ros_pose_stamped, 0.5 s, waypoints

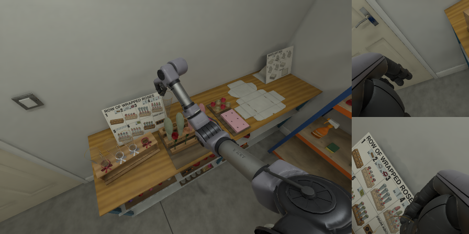R 659 -437 415, -2 -1 -100, 100 7 -3, 0, tips 15 40 124, 21 51 125, 5 49 125, -12 43 56, -28 40 51. L 476 359 253, 0 0 -100, -100 0 0, 96, tips 15 12 123, 26 -105 124, 5 -106 125, -16 -106 122, -40 -102 103. Base. Head -48 52. Camera 210 -56 944, 41 -46 -79, -74 -67 0
right_pose: {position: {x: 0.6595, y: -0.4367, z: 0.4146}, orientation: {x: -0.680, y: -0.733, z: 0.013, w: 0.004}}
right_gripper: {position: 0.0000}
right_thumb: {thumb_x: 0.0151, thumb_y: 0.0395, thumb_z: 0.1242}
right_index: {index_x: 0.0208, index_y: 0.0511, index_z: 0.1251}
right_middle: {middle_x: 0.0050, middle_y: 0.0490, middle_z: 0.1252}
right_ring: {ring_x: -0.0118, ring_y: 0.0430, ring_z: 0.0561}
right_little: {little_x: -0.0277, little_y: 0.0400, little_z: 0.0510}
left_pose: {position: {x: 0.4757, y: 0.3587, z: 0.2531}, orientation: {x: -0.707, y: 0.707, z: 0.001, w: 0.000}}
left_gripper: {position: 0.0960}
left_thumb: {thumb_x: 0.0150, thumb_y: 0.0120, thumb_z: 0.1231}
left_index: {index_x: 0.0259, index_y: -0.1054, index_z: 0.1244}
left_middle: {middle_x: 0.0050, middle_y: -0.1062, middle_z: 0.1253}
left_ring: {ring_x: -0.0161, ring_y: -0.1063, ring_z: 0.1217}
left_little: {little_x: -0.0397, little_y: -0.1020, little_z: 0.1032}
base: {forward: 0.0000, left: 0.0000, turn_left: 0.000}
head: {pan: -0.839, tilt: 0.908}

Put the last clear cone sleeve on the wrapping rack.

right_pose: {position: {x: 0.6855, y: -0.2397, z: 0.4087}, orientation: {x: -0.657, y: -0.753, z: 0.013, w: 0.005}}
right_thumb: {thumb_x: 0.0161, thumb_y: 0.0497, thumb_z: 0.1206}
right_index: {index_x: 0.0208, index_y: 0.0455, index_z: 0.1230}
right_middle: {middle_x: 0.0050, middle_y: 0.0446, middle_z: 0.1231}
right_ring: {ring_x: -0.0117, ring_y: 0.0430, ring_z: 0.0561}
left_pose: {position: {x: 0.4757, y: 0.3588, z: 0.2532}, orientation: {x: -0.707, y: 0.707, z: 0.000, w: 0.000}}
base: {forward: 0.0000, left: 0.0001, turn_left: 0.000}
